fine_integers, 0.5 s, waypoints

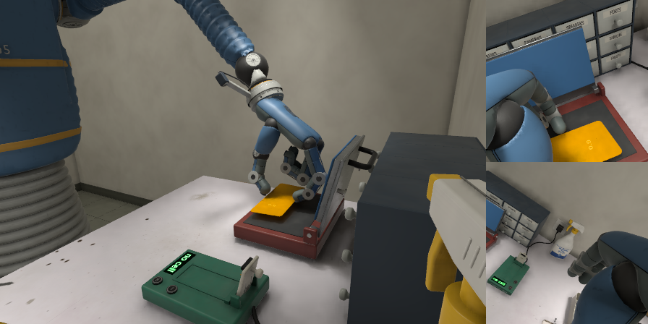R 654 -282 400, 0 0 -100, 100 0 0, 154, tips 26 -17 196, 37 167 199, 7 168 200, -22 168 194. L 905 152 61, -7 -27 -96, -100 1 7, 33, tips 30 -34 183, 30 -114 181, 11 -72 102, -18 -69 90. Camera 1143 -416 328, -49 82 -29, 87 50 -3
65365,-28173,40010,22206,22205,-27,15360,2639,-1733,19637,3709,16702,19851,699,16783,19960,-2204,16840,19372,90524,15198,6118,20416,-20480,2050,3272,2964,-3435,18301,2983,-11403,18141,1072,-7191,10151,-1846,-6901,9014

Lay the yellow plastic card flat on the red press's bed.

65320,-28233,40011,22201,22224,-24,15360,2630,-1731,19637,3712,16702,19851,695,16783,19960,-2208,16840,19372,91422,14751,4434,20693,-20548,2222,1768,3001,-3943,18192,2968,-10907,18005,1075,-7193,10140,-1845,-6911,9018
